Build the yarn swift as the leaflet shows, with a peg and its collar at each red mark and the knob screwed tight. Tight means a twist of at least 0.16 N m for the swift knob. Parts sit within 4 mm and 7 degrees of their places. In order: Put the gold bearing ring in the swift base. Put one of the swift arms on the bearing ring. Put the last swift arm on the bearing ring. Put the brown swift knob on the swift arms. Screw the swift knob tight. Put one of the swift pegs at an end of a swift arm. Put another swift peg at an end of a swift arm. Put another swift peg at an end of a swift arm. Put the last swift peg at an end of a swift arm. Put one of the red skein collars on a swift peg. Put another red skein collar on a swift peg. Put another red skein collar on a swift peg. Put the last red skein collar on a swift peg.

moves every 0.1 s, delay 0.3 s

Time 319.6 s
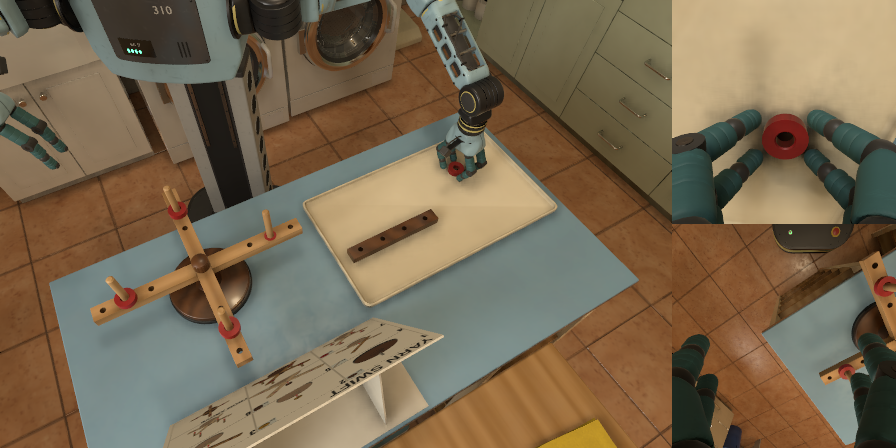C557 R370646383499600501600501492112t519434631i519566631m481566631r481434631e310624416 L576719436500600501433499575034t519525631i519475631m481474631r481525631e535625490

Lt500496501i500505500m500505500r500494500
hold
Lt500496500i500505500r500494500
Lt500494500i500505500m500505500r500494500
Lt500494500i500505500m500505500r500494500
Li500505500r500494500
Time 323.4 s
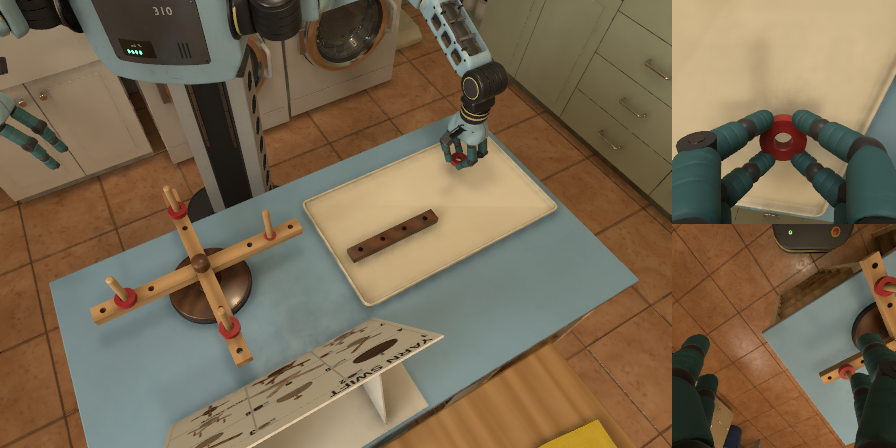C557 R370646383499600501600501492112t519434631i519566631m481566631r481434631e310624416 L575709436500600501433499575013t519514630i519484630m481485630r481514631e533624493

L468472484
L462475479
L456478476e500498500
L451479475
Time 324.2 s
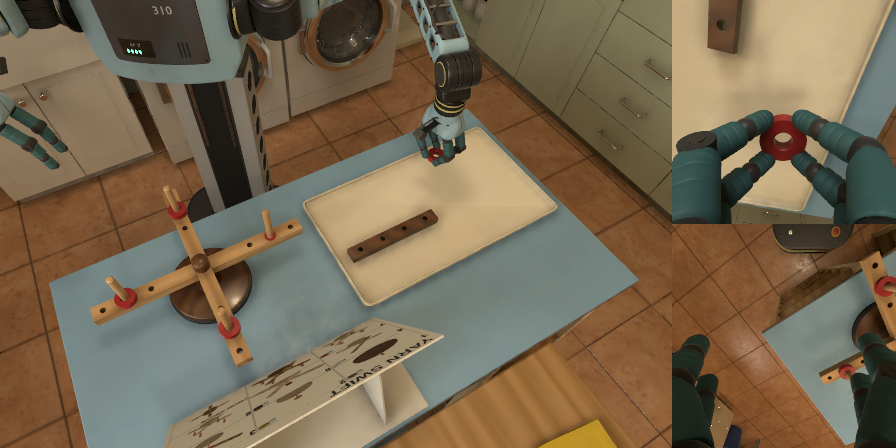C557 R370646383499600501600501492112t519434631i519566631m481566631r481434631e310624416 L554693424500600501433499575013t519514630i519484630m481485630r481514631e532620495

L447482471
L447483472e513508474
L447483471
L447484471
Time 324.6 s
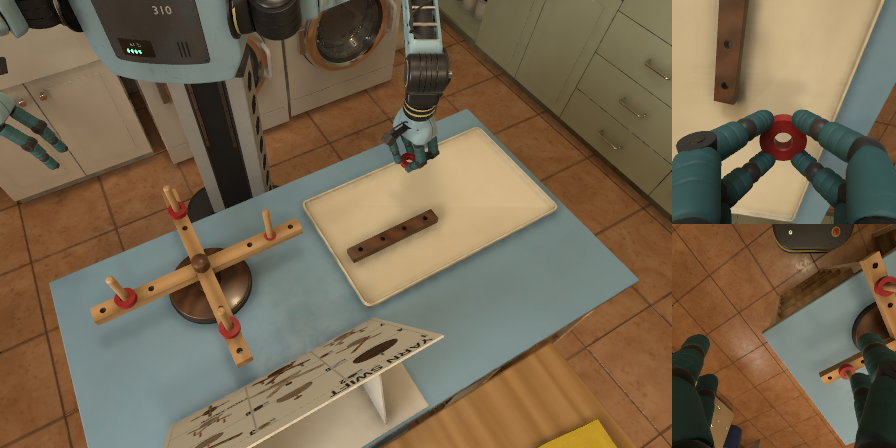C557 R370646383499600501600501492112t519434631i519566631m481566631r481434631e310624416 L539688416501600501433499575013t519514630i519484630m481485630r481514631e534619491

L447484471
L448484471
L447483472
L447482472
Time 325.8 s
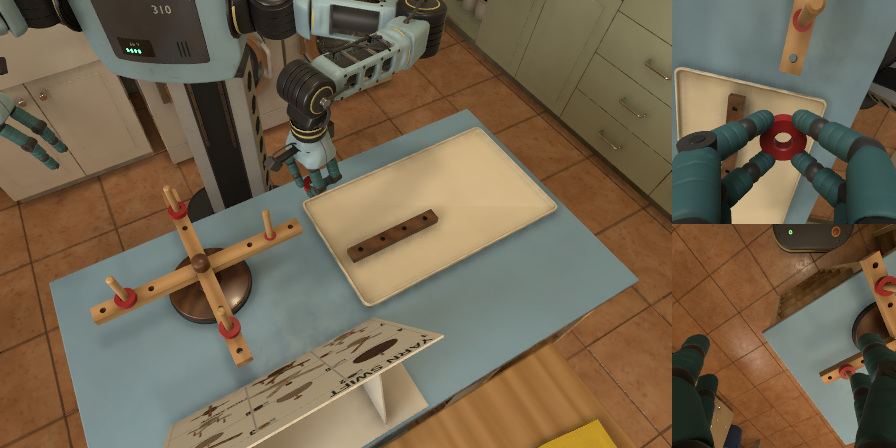C557 R370646383499600501600501492112t519434631i519566631m481566631r481434631e310624416 L487673386500600502433499575013t519514630i519485630m481485630r481514631e538630440

L466505483
L475507488t499491497
L484508492
L490508496
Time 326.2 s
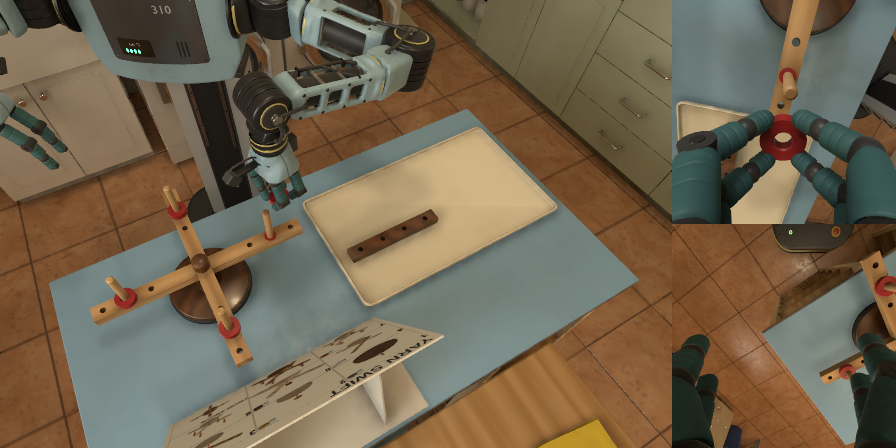C557 R369646383499600501600501492112t519434631i519566631m481566631r481434631e310624416 L474673379500600502433499575013t519514630i519485630m481485630r481513631e533633428

L495506498
L498504500
L499502501
hold
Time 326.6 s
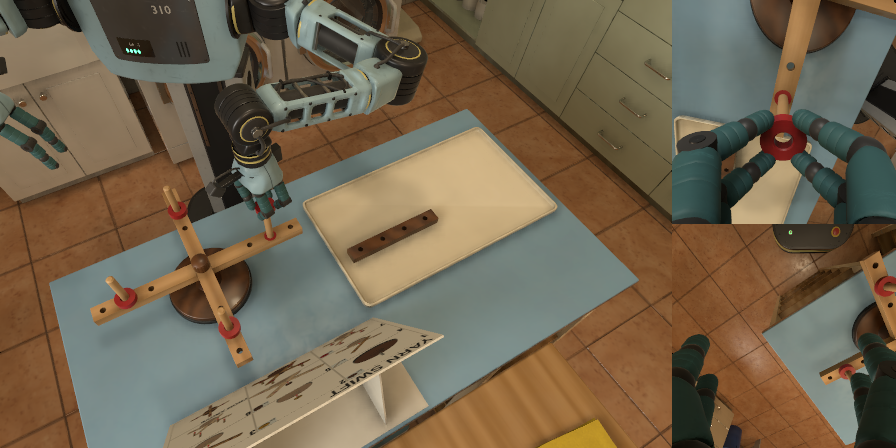C557 R369646383499600501600501492112t519434631i519566631m481566631r481434631e310624416 L469675376500600502433499575013t519514630i519485630m481485630r481514631e529635421

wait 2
L500500501
L500501500
L501503500
L501504501
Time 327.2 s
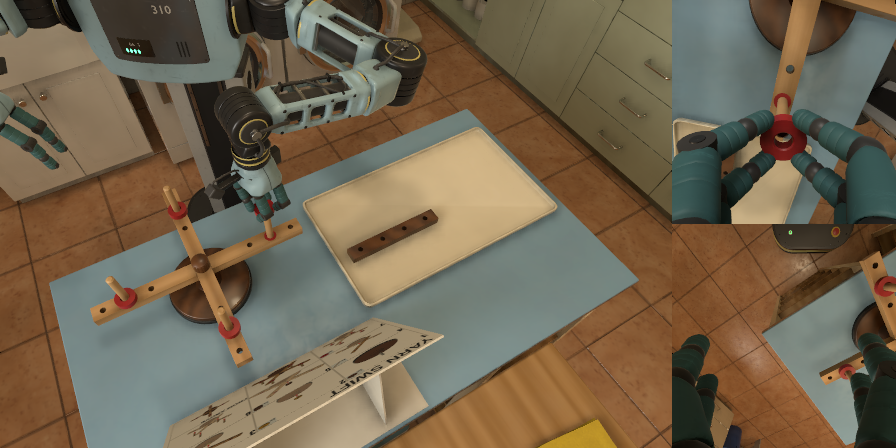C557 R369646383500600501600501492112t519434631i519566631m481566631r481434631e310624416 L469676376500600501433499575013t519514630i519485630m481485630r481514631e528635421

L501505501
L501506502
L500506501
L500506501
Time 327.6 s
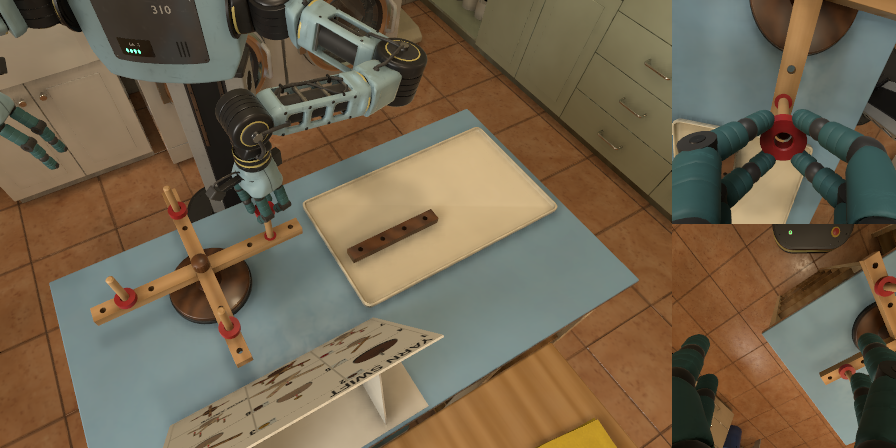C557 R369646383500600501600501492112t519434631i519566631m481566631r481434631e310624416 L469678376500600501433499575013t519514630i519485630m481485630r481514631e529635421

L500505501
L500505502
L500504502
hold
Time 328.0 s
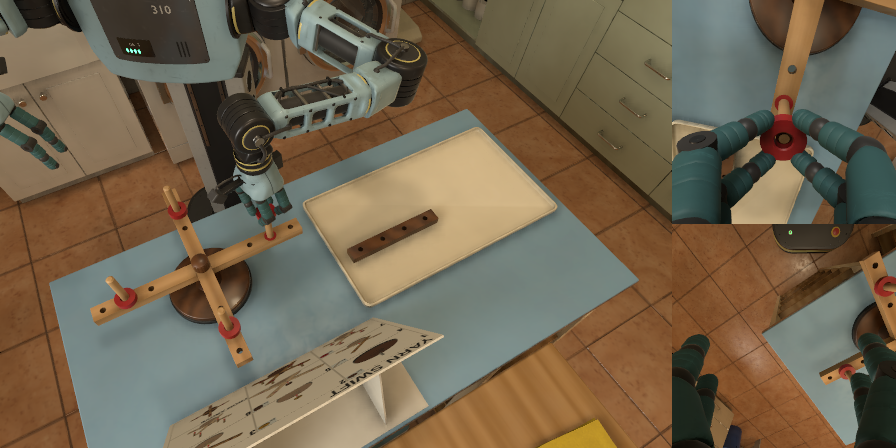C557 R369646383500600501600501492112t519434631i519566631m481566631r481434631e310624416 L469680376500600501433499575013t519514630i519485630m481485630r481514631e529636422

hold
hold
L499500501
hold
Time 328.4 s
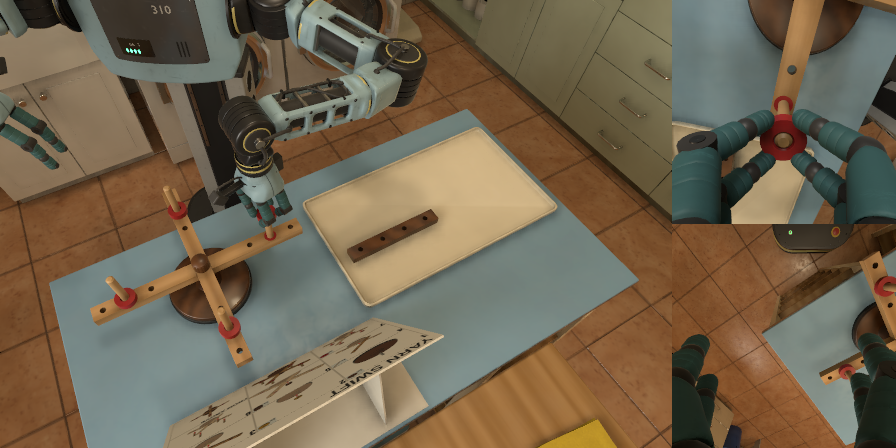C557 R369646383500600501600501492112t519434631i519566631m481566631r481434631e310624416 L469681376500600501433499575013t519514630i519485630m481485630r481514631e529636422

hold
hold
hold
hold
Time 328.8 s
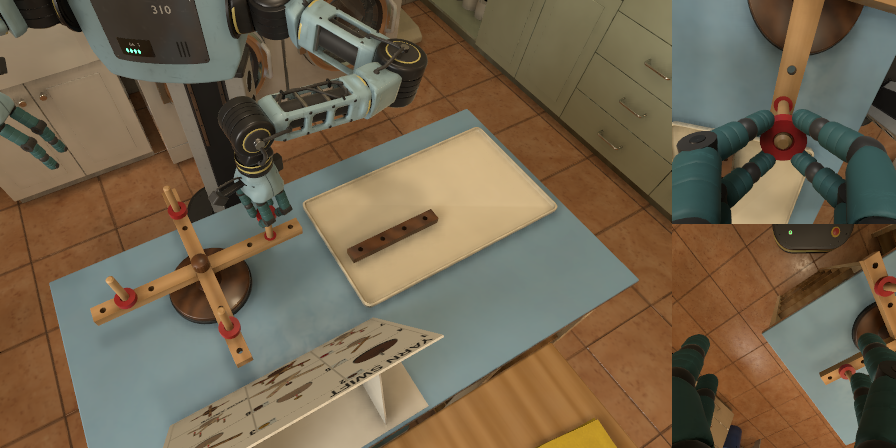C557 R369646383500600501600501492112t519434631i519566631m481566631r481434631e310624416 L469681376500600501433499575013t519514630i519485630m481485630r481514631e529636422

hold
hold
L500500501
L500503501
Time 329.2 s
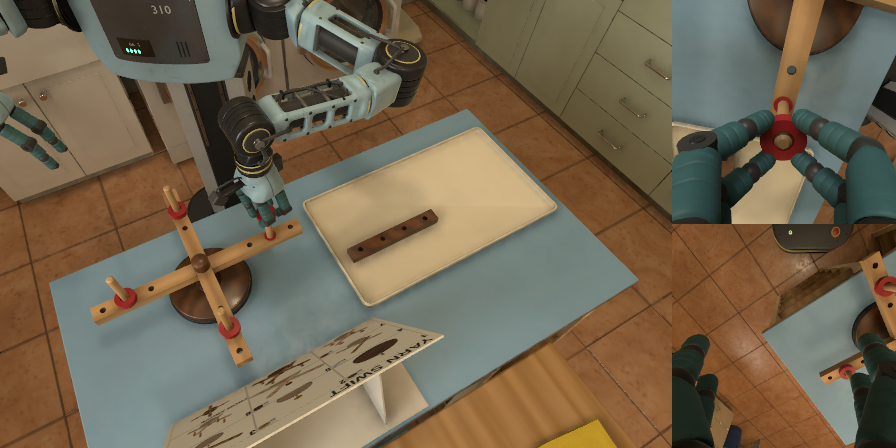C557 R369646383500600501600501492112t519434631i519566631m481566631r481434631e310624416 L469681376500600501433499575013t519514630i519485630m481485630r481514631e529636422

L500506501
L500512501
L500516501
L500520501e502501502
L500522502e501504502
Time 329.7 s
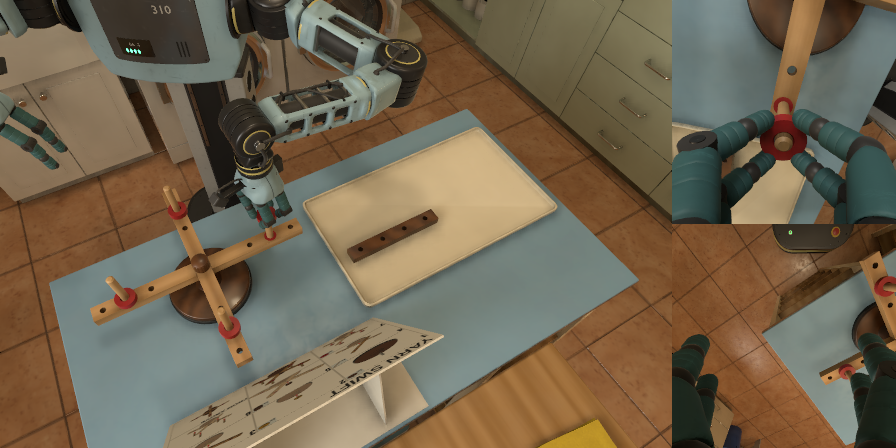C557 R369646383500600501600501492112t519434631i519566631m481566631r481434631e310624416 L469682376500600501433499575013t519514630i519485630m481485630r481514631e529637422

L500523502e501504502
L501522502
L500521501
L500518501
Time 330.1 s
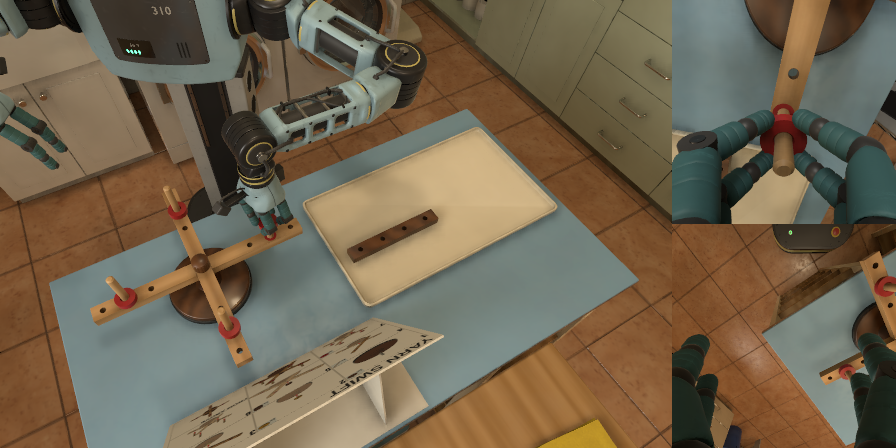C557 R369646383500600501600501492112t519434631i519566631m481566631r481434631e310624416 L469690376500600501433499575013t519514630i519485630m481485630r481514631e529638423

L499514501
L499510501
L499507501
L500505501
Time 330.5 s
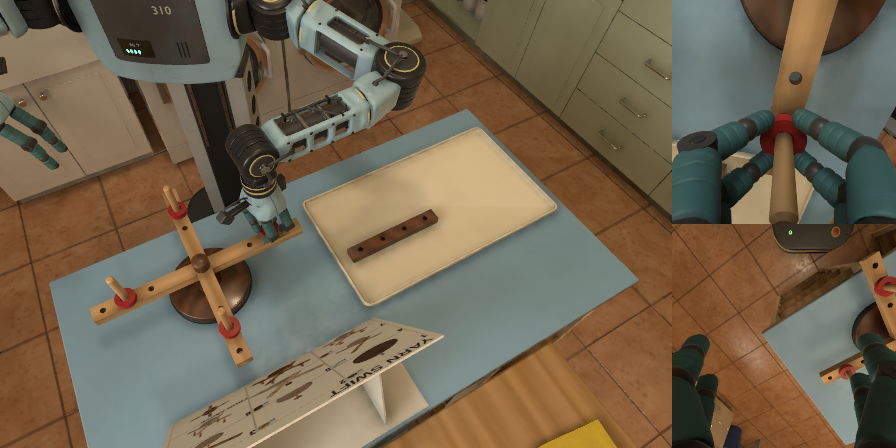C557 R369646383500600501600501492112t519434631i519566631m481566631r481434631e310624416 L469695376500600501433499575013t520514630i519485630m481485630r481514631e529639423

hold
hold
hold
hold
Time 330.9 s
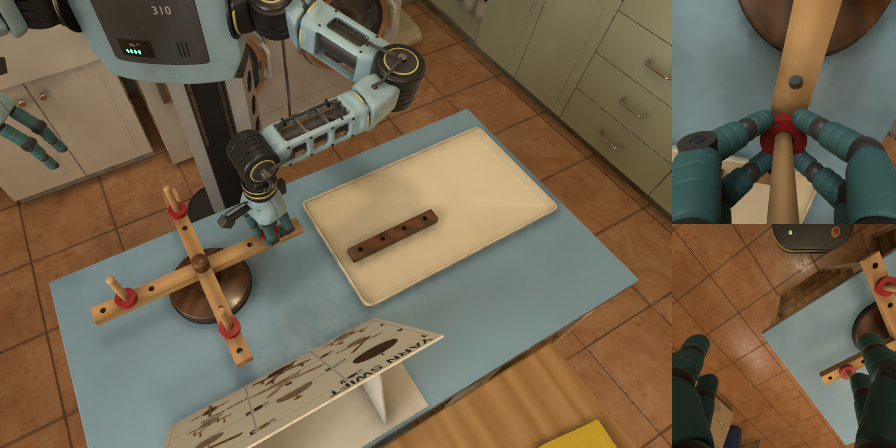C557 R369646383500600501600501492112t519434631i519566631m481566631r481434631e310624416 L469698376500600501433499575013t520514630i519485630m481485630r481514631e529640423

hold
Lt499493497i501514494m501513495r501486494
Lt500498499i500505498m500504498r500495498
Lt500501500i500499500m500499500r500501500
Lt500503500i500497500m500497500r500503500
Lt500505500i500495500m500495500r500504500
Lt499510500i500491500m500490500r500510499
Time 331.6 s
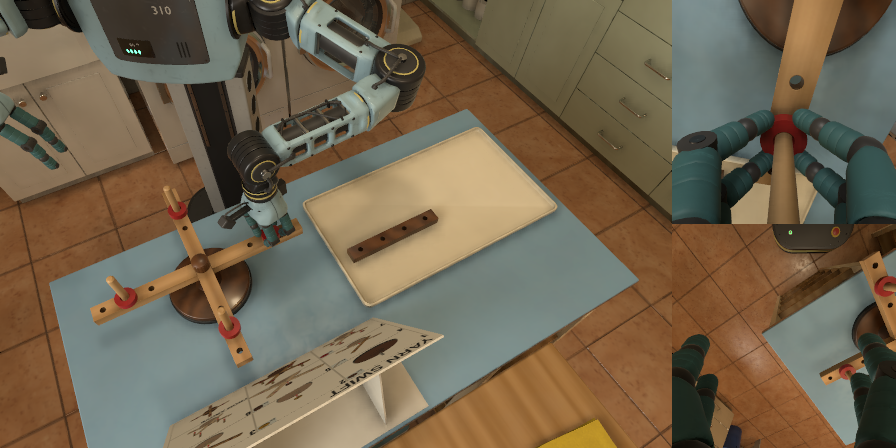C557 R369646383500600501600501492112t519434631i519566631m481566631r481434631e310624416 L469698376500600501433499575014t520514630i519485630m481485630r481514631e529640423

Lt499510500i500490500m500489500r500511499
Lt499506501i500494501m500494501r500507500
Li500498501m500499501
Lr500499501
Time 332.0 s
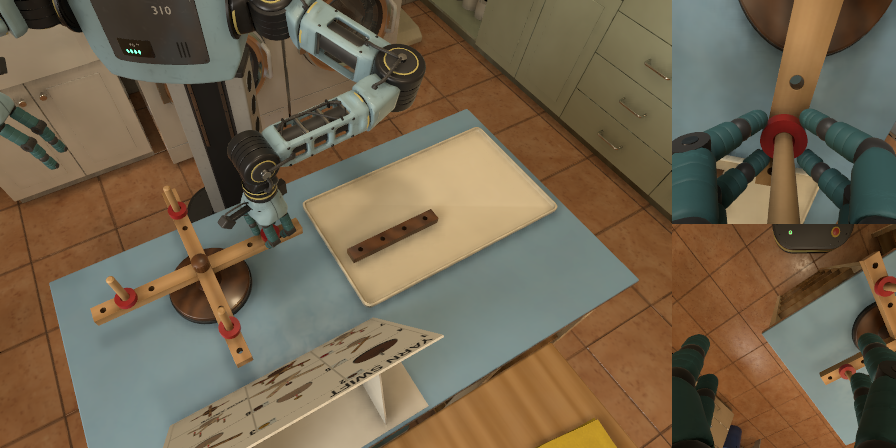C557 R369646383500600501600501492112t519434631i519566631m481566631r481434631e310624416 L469698376500600501433499575027t520522630i519478631m481478630r481521631e529640423

Li500501500
Lr500499500
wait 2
L499497501
L499493501
L500486501
L501478501
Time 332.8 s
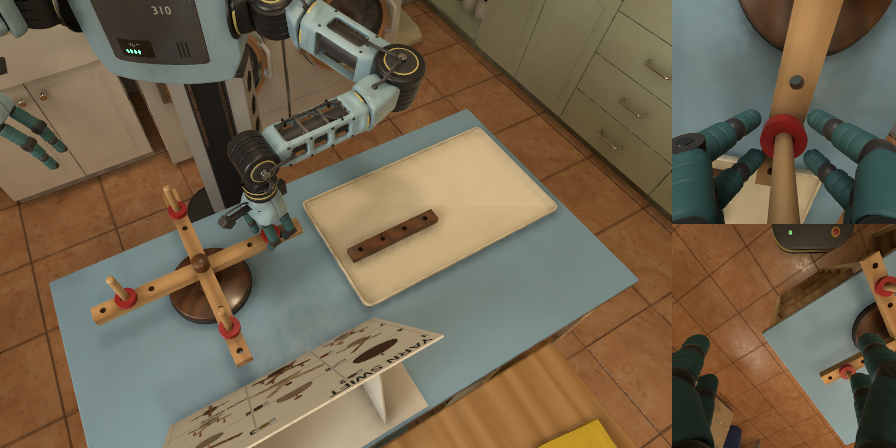C557 R369646383500600501600501492112t519434631i519566631m481566631r481434631e310624416 L469698376500600501433499575035t519526631i519475631m481475631r481525631e529640423

L501469501
L500462501
L499456501
L500453501
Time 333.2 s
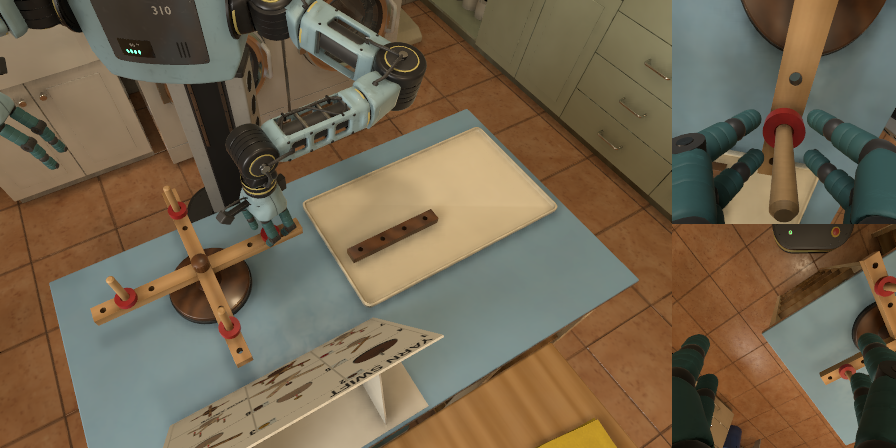C557 R369646383500600501600501492112t519434631i519566631m481566631r481434631e310624416 L469694376500600501433499575035t519525631i519475631m481475631r481525631e529640423

L505455502
L513460503t500505500i500495500m500494500r500506500
L527469506t500517500i500483500m500482500r500518500
L540478509t500529500i500471500m500471500r500529500
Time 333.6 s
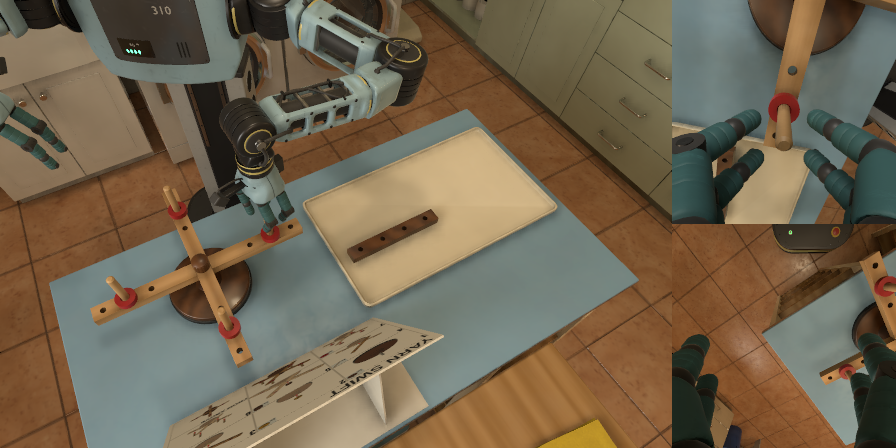C557 R369646383500600501600501492112t519434631i519566631m481566631r481434631e310624416 L470678376500600501433499575035t519525631i519475631m481475631r481525631e529635422

L551487513t500536499i500466500m500466500r500533500
L557493515i500472499m500472499r500528499
L559498518r500517499
L558501519
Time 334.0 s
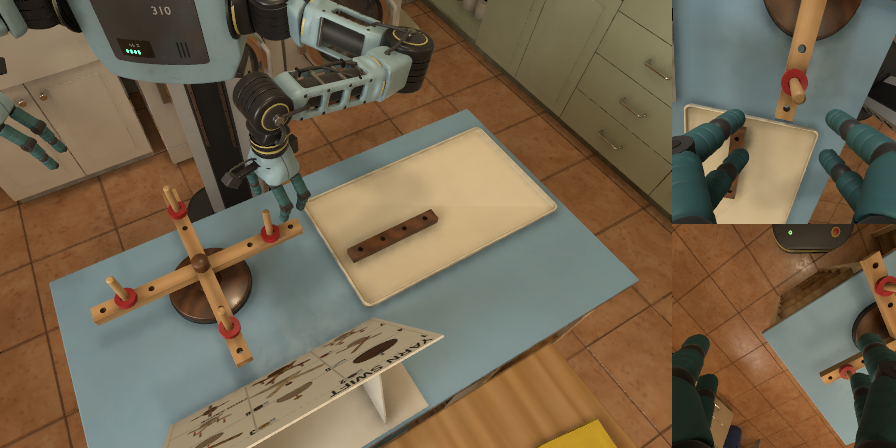C557 R369646383500600501600501492112t519434631i519566631m481566631r481434631e310624416 L478670378500600501434499575073t519546632i519457632m481457632r481544632e532633426

L558501519r500503500
L559501519
L560501519
L560501519e504493543
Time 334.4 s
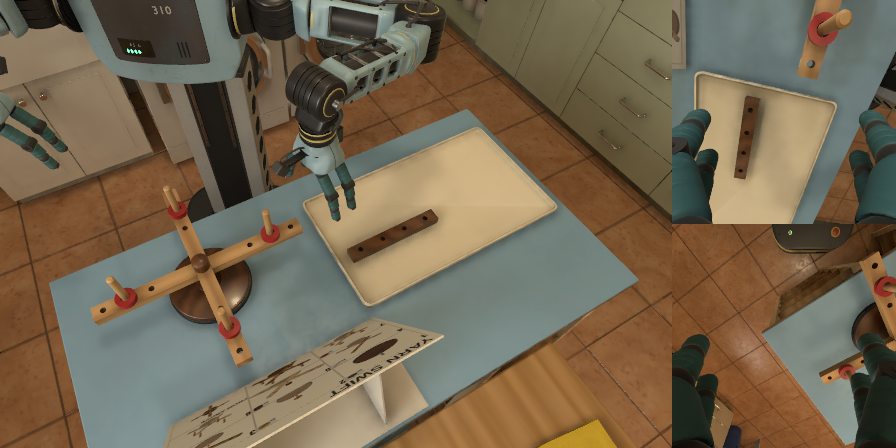C557 R370646383500600501600501492112t519434631i519566631m481566631r481434631e310624416 L499670383499600501434499575112t519566631i519434631m481434631r481566631e540629446

L560501519
L558501519
L558502519
L556501519
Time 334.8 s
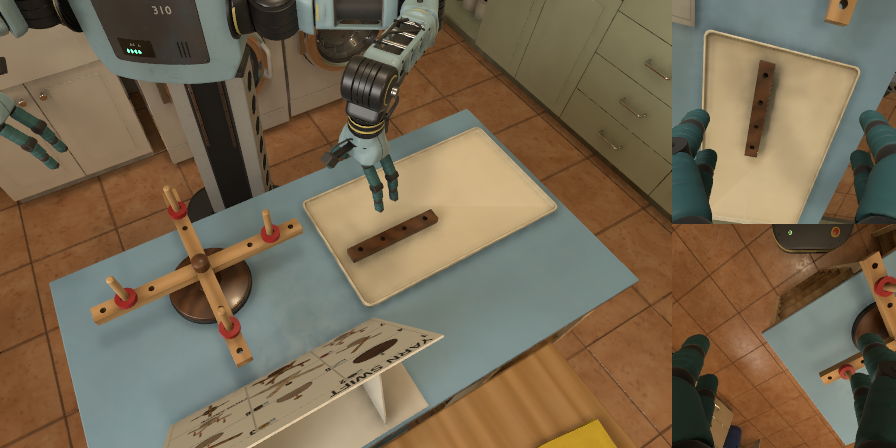C557 R370646383500600501600501492112t519434631i519566631m481566631r481434631e310624416 L516670388499600501434499575112t519566631i519434631m481434631r481566631e541626458

L547501517
L536500514
L521500509
L510500505
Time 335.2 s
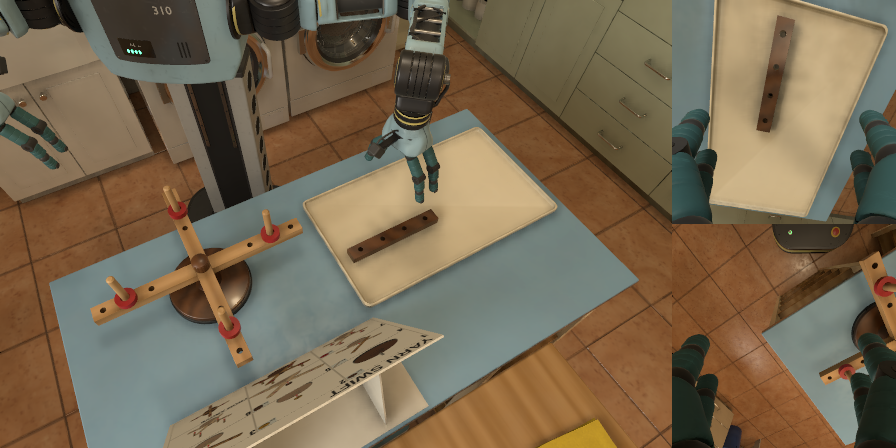C557 R370646383500600501600501492112t519434631i519566631m481566631r481434631e310624416 L535671394499600501434499575112t519566631i519434631m481434631r481566631e541624468

hold
hold
hold
hold
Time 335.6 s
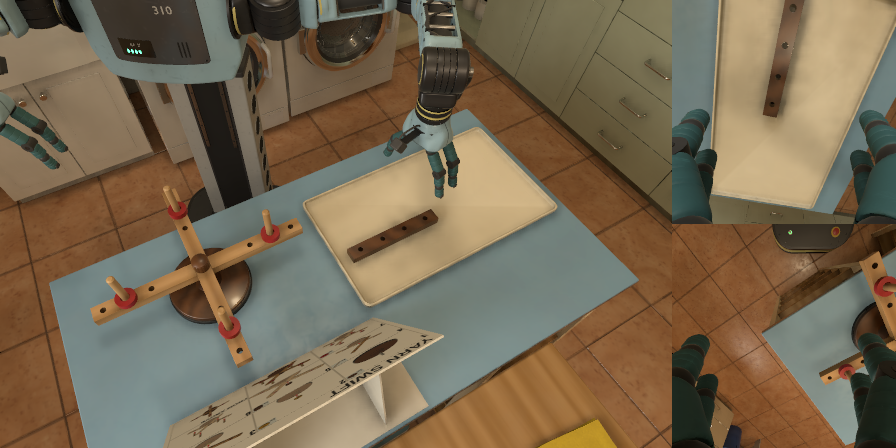C557 R370646383499600501600501492112t519434631i519566631m481566631r481434631e310624416 L542671396499600501433499575112t519566631i519434631m481434631r481566631e540623472

hold
hold
hold
hold
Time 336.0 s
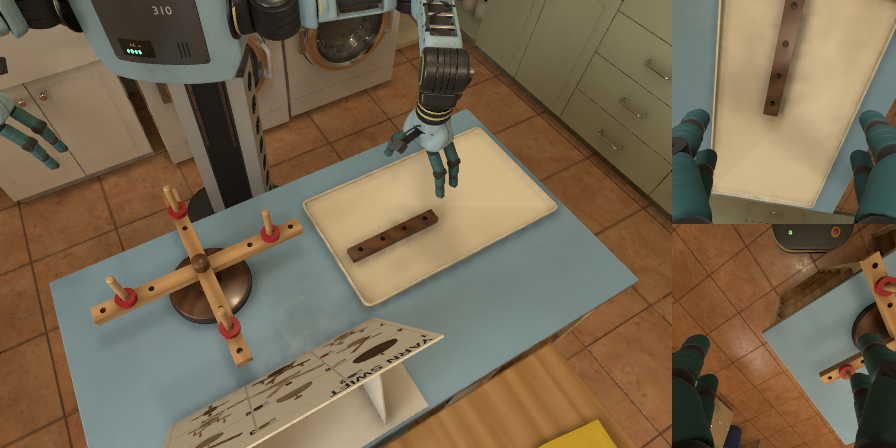C557 R370646383499600501600501492112t519434631i519566631m481566631r481434631e310624416 L542671396500600501433499575112t519566631i519434631m481434631r481566631e540623472

hold
hold
hold
hold
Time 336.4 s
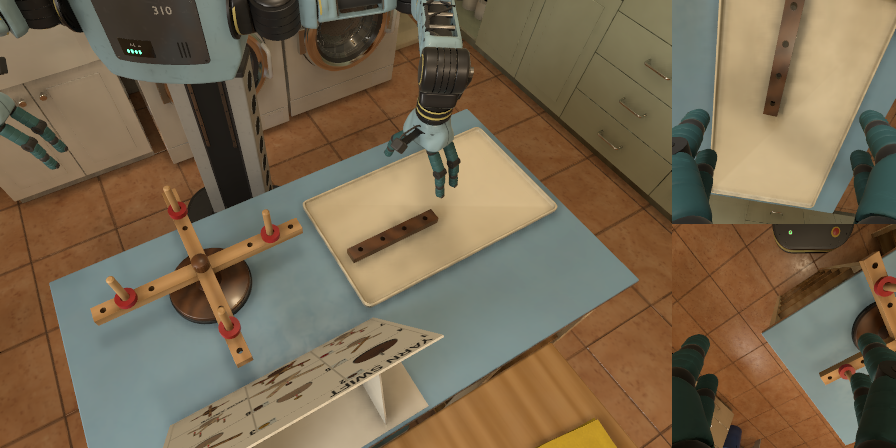C557 R370646383499600501600501492112t519434631i519566631m481566631r481434631e310624416 L542671396500600501433499575112t519566631i519434631m481434631r481566631e540623472

done
